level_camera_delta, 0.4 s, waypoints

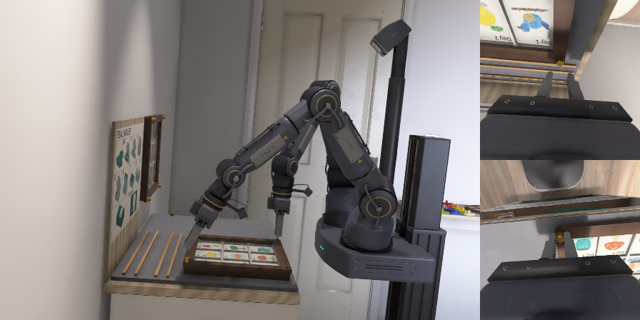R 162 416 1612, 0 100 0, 3 0 -100, 15. L -109 391 1322, -45 90 -1, 3 0 -100, 28. Base. Camera 1332, 1 11 99, 100 -8 0

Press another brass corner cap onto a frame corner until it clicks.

R500509501500500500485 L500500500 B500500500
